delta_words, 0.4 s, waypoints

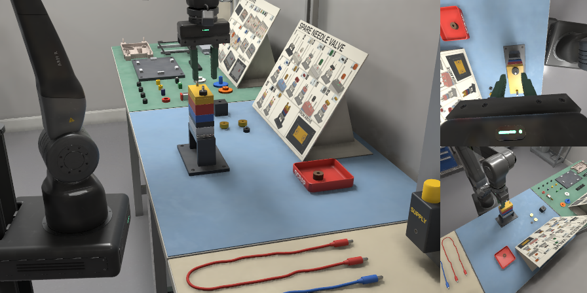R -40 365 1217, 0 100 0, -97 0 -24, 32. Base. Camera 598, -1 41 91, 100 1 0

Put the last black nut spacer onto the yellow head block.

R right 71 down 1 away 97 tipaway 0 B500500500
